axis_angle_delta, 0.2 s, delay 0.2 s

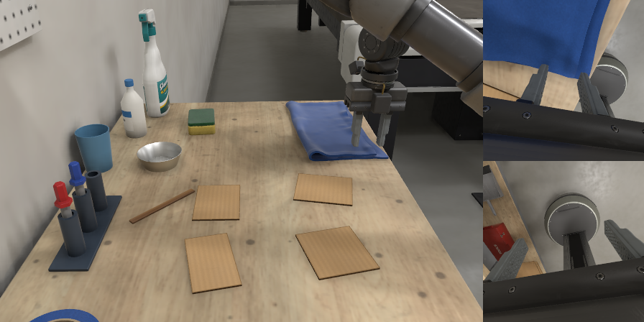R 379 0 183, 0 0 -100, 0 -100 0, 110. L 401 436 41, 0 3 -100, 7 -100 -3, 43. Camera -437 686 445, 88 2 -47, 1 -100 -2

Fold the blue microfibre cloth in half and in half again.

right position: 0.0 0.0 0.0
left position: 0.2 -0.1 -2.3; rotation: -0.14 -0.98 0.15 0.1
